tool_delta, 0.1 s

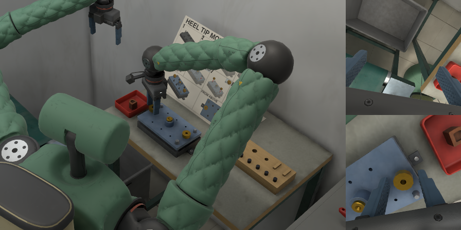R 0 1209 1407, 0 100 -1, -42 0 91, 45. L -193 1100 1683, 0 100 0, 84 0 -54, 110. Camera 1283, 4 66 75, 100 -6 0

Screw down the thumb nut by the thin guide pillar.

R501500500500500469500 L500500500
